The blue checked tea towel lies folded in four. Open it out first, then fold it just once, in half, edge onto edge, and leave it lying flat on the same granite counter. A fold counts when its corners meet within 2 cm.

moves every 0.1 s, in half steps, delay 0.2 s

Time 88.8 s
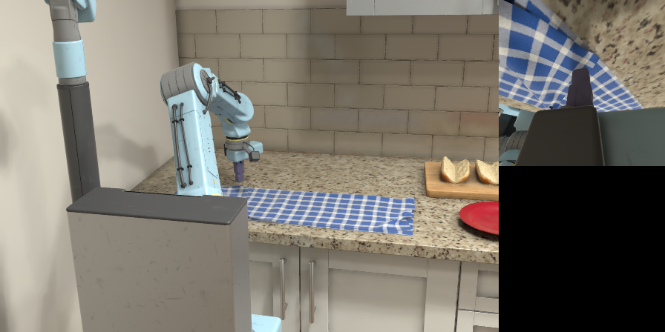C519 R489649664503600502574496567000e465569591

hold
hold
hold
R500506500500520500510
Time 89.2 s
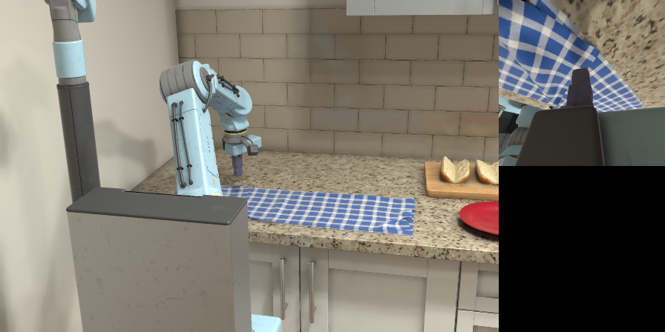C519 R488646664503600502574496567000e465568590

R498512499500544503519
R496516499500558503500e477516510
R498516499499564502530e472520514
R494516501499564502500
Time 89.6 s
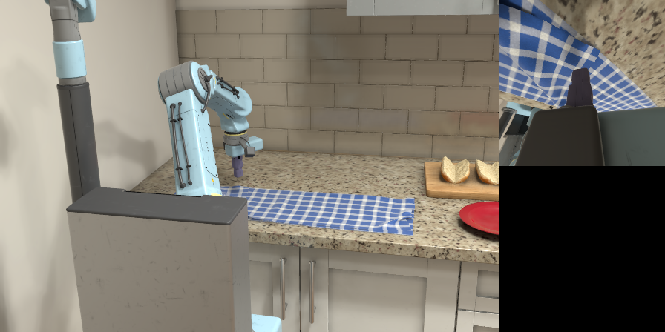C519 R488648664502600502586498550000e462570591

R497516500499564502535
R498522499499550502500
R499526502500534500500
R500528500500518500500
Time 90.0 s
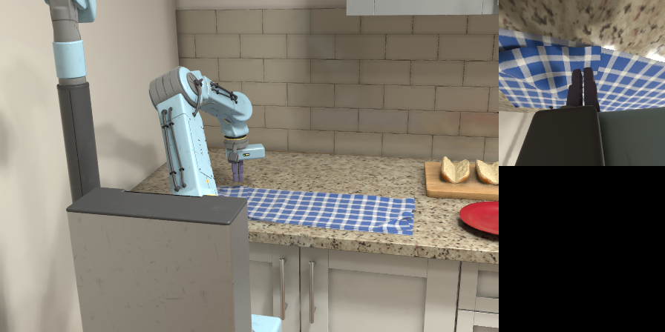C519 R488651664501600500599499510009e458573593

R500526500
R500518500
R500506500500498500491
hold
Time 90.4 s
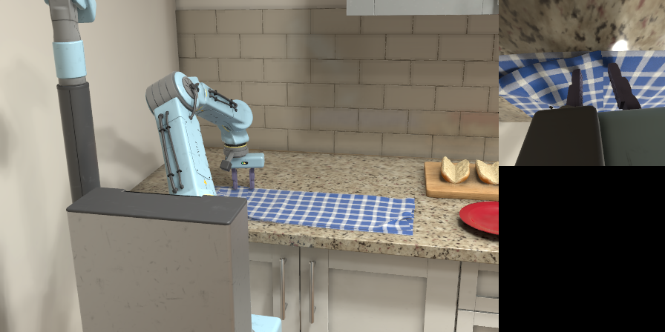C519 R487657664500600500600500493035e456576595

R500504500500500500500
hold
R500504500500500500491
hold
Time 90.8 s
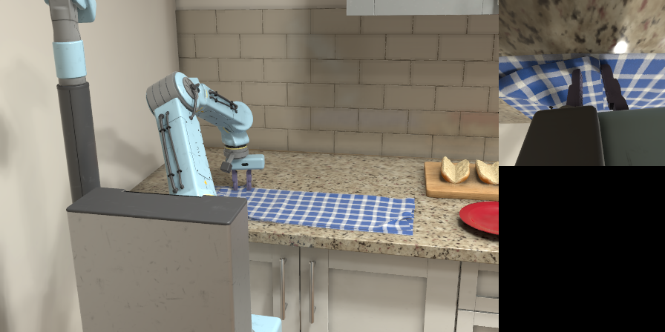C519 R487657664500600500600500494026e456576595

hold
hold
R500504500500500500492
hold
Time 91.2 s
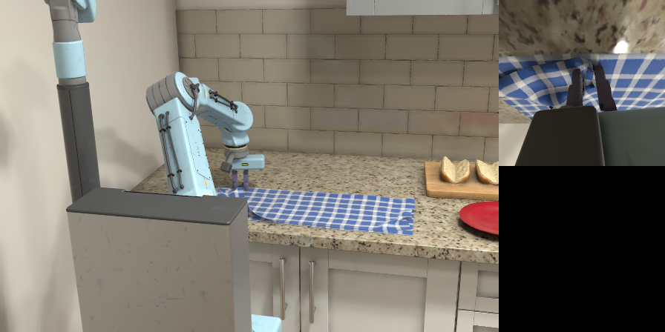C519 R487657664500600500600500494017e456576595

hold
hold
R500504500498498499491
hold
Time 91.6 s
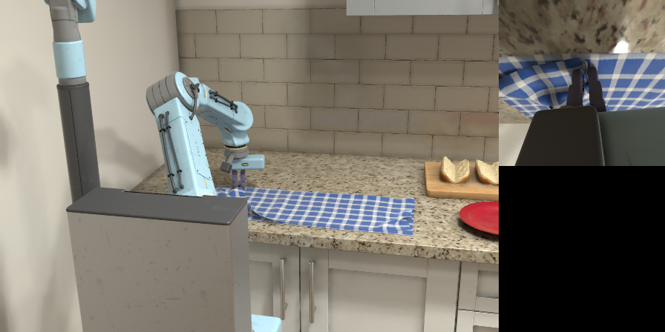C519 R487657664500600500600500493009e456576595

R500504500500500500500
hold
hold
hold
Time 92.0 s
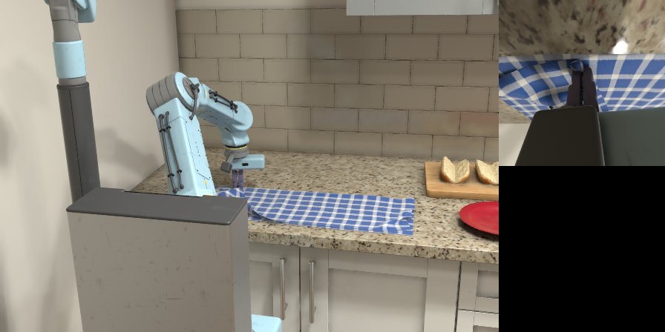C519 R488657664500600500600500494002e456576595

R498502499
hold
R498500499
R497492500
R497482500
R494474501
